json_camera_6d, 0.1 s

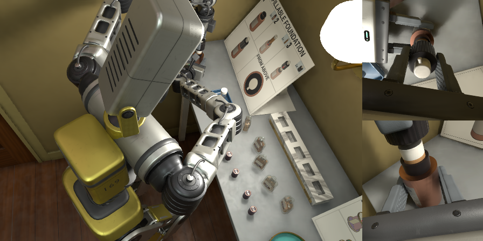R 72 -261 1265, 37 -58 72, 92 36 -17, 44. L 76 -309 1187, -6 55 83, 41 -75 52, 38. Base. Camera 943, 5 -55 -83
{"right": {"position": [0.072, -0.261, 1.265], "rotation": [0.158, -0.727, -0.668, 0.916, 0.360, -0.175], "gripper": 0.044}, "left": {"position": [0.076, -0.309, 1.187], "rotation": [-0.912, -0.368, 0.182, 0.407, -0.749, 0.523], "gripper": 0.038}, "base": [0.000, 0.000, 0.000]}

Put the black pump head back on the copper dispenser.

{"right": {"position": [0.072, -0.261, 1.265], "rotation": [0.159, -0.728, -0.667, 0.917, 0.360, -0.174], "gripper": 0.035}, "left": {"position": [0.074, -0.303, 1.195], "rotation": [-0.912, -0.367, 0.182, 0.406, -0.750, 0.522], "gripper": 0.028}, "base": [0.000, 0.000, 0.000]}
